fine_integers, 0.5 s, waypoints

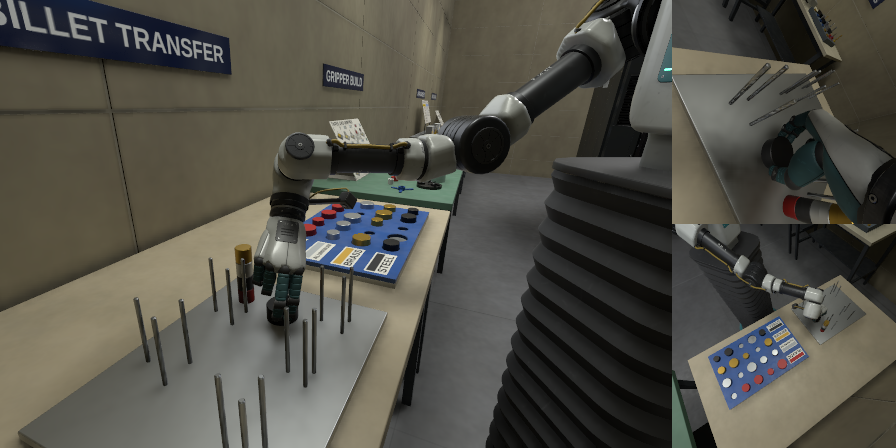R 609 -89 25, 19 -1 -98, 4 100 0, 43, tips 16 18 124, 24 76 125, 6 77 125, -10 40 62, -21 40 56. Base. Camera 613 395 339, -17 -93 -34, -99 17 3
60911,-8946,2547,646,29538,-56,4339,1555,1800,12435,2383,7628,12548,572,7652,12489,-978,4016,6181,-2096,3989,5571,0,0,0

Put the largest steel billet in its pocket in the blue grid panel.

59587,-10749,8547,651,29540,-57,2874,1688,4529,11756,2263,6066,12253,545,6006,12169,-973,4105,5743,-2133,4113,5175,-34,-63,3
